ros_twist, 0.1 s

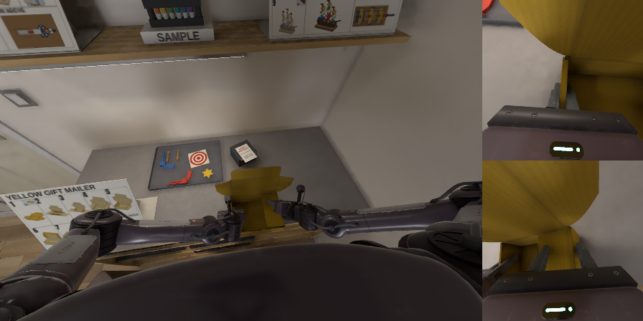R 370 -209 884, 59 25 -77, -5 -94 -35, 54. L 379 -4 839, 58 -2 -82, -5 -100 -1, 9. Base. Head -9 54. Camera 126 -12 1591, 57 -9 -81, -15 -99 0

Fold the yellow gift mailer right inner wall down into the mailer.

right_twist: {linear: {x: -0.001, y: 0.004, z: -0.025}, angular: {x: -0.24, y: 0.04, z: 0.00}}
right_gripper: {position: 0.048}
left_twist: {linear: {x: 0.000, y: 0.000, z: 0.000}, angular: {x: 0.00, y: 0.00, z: 0.00}}
left_gripper: {position: 0.006}
cmd_vel: {linear: {x: 0.000, y: 0.000}, angular: {z: 0.00}}
head: {pan: 0.00, tilt: 0.00}
